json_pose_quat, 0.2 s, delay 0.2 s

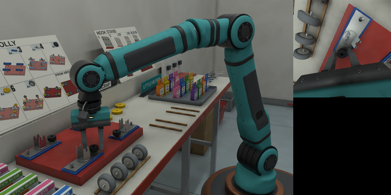R 512 592 56, 0 -1 -100, 78 63 -1, 36. Base. Camera 38 1196 447, 41 -86 -30, -90 -43 -2
{"arm": {"position": [0.512, 0.592, 0.056], "rotation": [0.000, -0.433, -0.901, 0.003], "gripper": 0.036}, "base": [0.000, 0.000, 0.000]}

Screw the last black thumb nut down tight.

{"arm": {"position": [0.512, 0.591, 0.056], "rotation": [0.000, 0.059, -0.998, 0.001]}}
